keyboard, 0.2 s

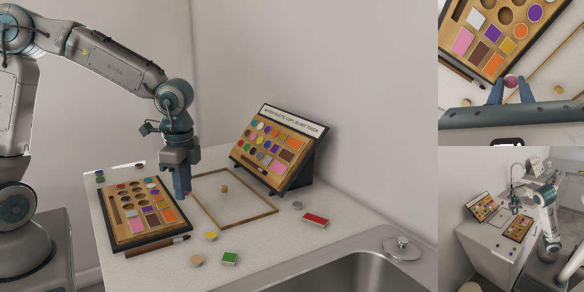R -98 378 686, 1 100 0, 34 0 94, 27. Base. Camera 447, -1 36 93, 100 4 0

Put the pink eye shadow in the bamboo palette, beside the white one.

> a36 r2 w28 x3
